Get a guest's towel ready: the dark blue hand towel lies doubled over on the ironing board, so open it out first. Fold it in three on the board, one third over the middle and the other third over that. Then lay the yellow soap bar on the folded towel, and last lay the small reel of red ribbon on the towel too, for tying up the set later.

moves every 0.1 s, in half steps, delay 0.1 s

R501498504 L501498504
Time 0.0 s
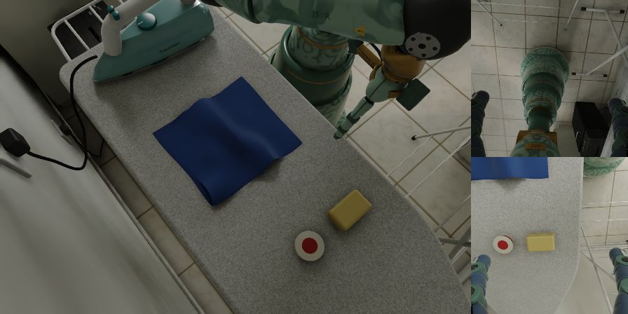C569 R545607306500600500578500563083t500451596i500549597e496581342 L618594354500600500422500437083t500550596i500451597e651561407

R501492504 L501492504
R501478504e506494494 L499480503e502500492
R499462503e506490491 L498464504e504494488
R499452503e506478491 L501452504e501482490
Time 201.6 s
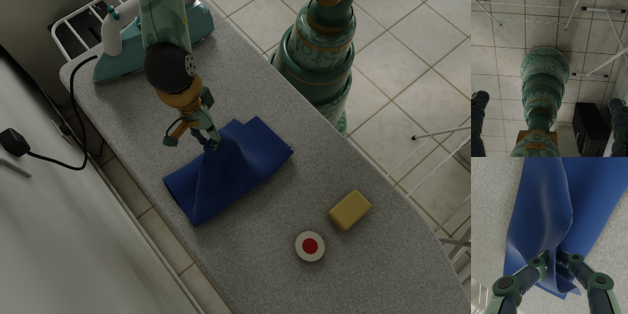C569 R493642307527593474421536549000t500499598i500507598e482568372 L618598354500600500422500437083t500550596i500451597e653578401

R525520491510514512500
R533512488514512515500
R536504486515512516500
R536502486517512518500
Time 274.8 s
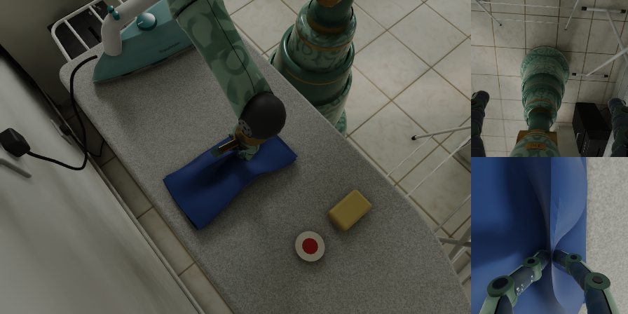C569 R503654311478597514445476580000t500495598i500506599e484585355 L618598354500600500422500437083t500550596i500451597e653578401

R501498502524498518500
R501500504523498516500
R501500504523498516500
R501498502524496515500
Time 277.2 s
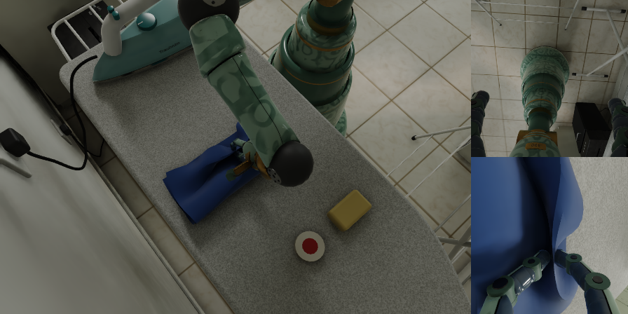C569 R502657311456579542452440564000t500495598i500507599e492600345 L618598354500600500422500437083t500550596i500451597e653578401

R501510504
hold
hold
hold
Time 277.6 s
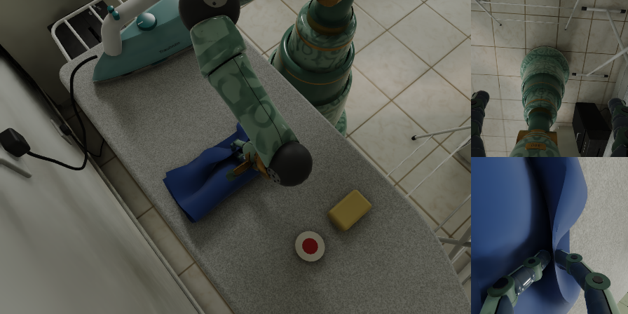C569 R503658312456580542452440564000t500495598i500507599e492600345 L618598354500600500422500437083t500550596i500451597e653578401

R499498503
hold
hold
hold
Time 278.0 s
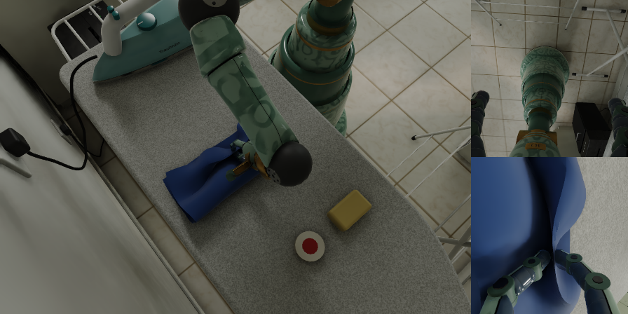C569 R502658312456580542452440564000t500495598i500507599e492600345 L618598354500600500422500437083t500550596i500451597e653578401

R499498503500500500500
hold
hold
hold
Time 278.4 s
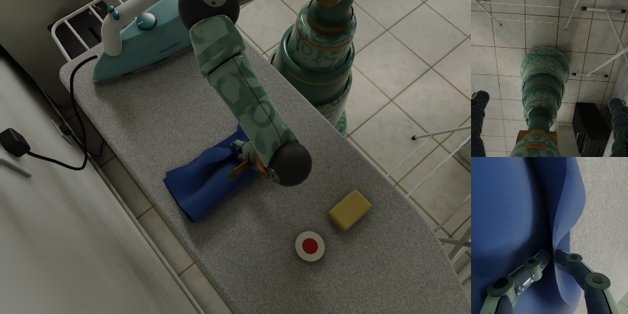C569 R502658312457580542452440564000t500495598i500507599e492600345 L618598354500600500422500437083t500550596i500451597e653578401

hold
Rt500516491i500476486
Rt500506495i500488493
Rt500494498i500502497
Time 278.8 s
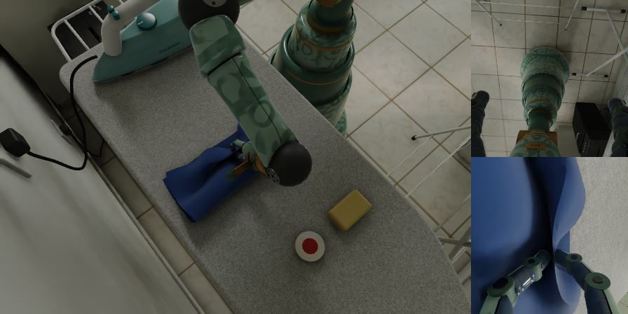C569 R502658312457580542452440564001t500495598i500507599e492600345 L618598354500600500422500437083t500550596i500451597e653578401

Rt500491499i500507498
Rt500490499i500508498
Ri500507500
Rt500498500i500503500
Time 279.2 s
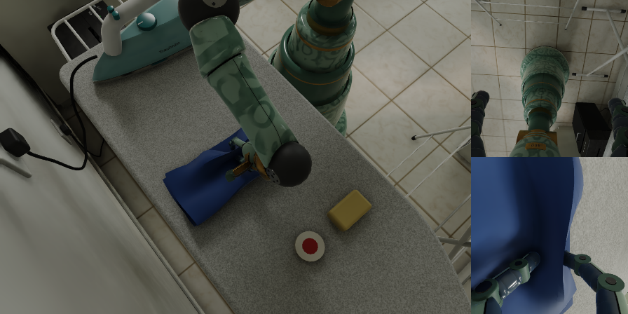C569 R502658312457580542452440564016t500486596i500513596e492600345 L618598353500600500422500437083t500550596i500451597e653578401

Rt500501500
Rt500504499i500494498
Rt500509497i500487495
Rt500511496i500483493
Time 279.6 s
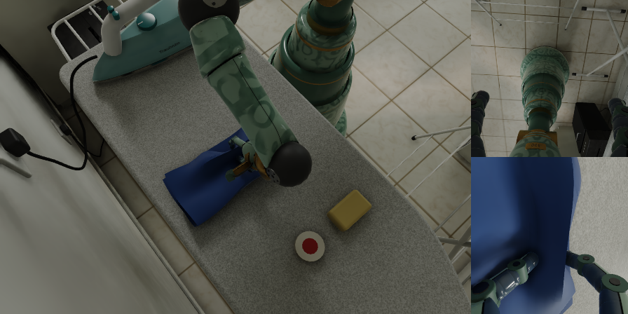C569 R502658312456580542452440564009t500489595i500509595e492600345 L618598354500600500422500437083t500550596i500451597e653578401

Rt500507497i500490496
Rt500502500i500498500
Rt500501500i500500501
Rt500500501i500501502
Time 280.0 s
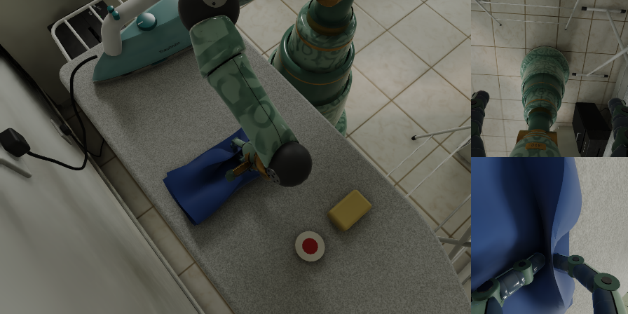C569 R502658312457580542452440564002t500492595i500505594e492600345 L618598354500600500422500437083t500550596i500451597e653578401

hold
Ri500501501
R504496502
R513482494
